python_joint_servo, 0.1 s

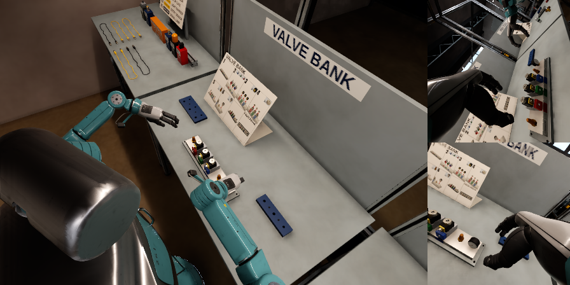R joints 65 7 -80 109 23 -92 96, 417 95 193, 4 28 -96, 100 -1 4, 60, tips 15 9 125, 24 84 125, 7 85 125. L joints -31 43 50 113 106 -63 -73, 350 456 222, 53 -10 -85, -58 69 -44, 60, tips 15 -9 125, 24 -84 126, 6 -84 125. Torso joints 409. Base. Camera 182 -229 977, 30 53 -79, 87 -49 0
right.servo_j([1.132, 0.119, -1.404, 1.900, 0.409, -1.605, 1.679])
right.gripper.move(0.060)
right.move_thumb(0.015, 0.009, 0.125)
right.move_index(0.024, 0.084, 0.125)
right.move_middle(0.007, 0.085, 0.125)
left.servo_j([-0.535, 0.753, 0.869, 1.964, 1.848, -1.093, -1.271])
left.gripper.move(0.060)
left.move_thumb(0.015, -0.009, 0.125)
left.move_index(0.024, -0.084, 0.126)
left.move_middle(0.006, -0.084, 0.125)
torso.move(0.409)
base.move(0.000, 0.000, 0.000)

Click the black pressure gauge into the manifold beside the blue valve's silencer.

finish()
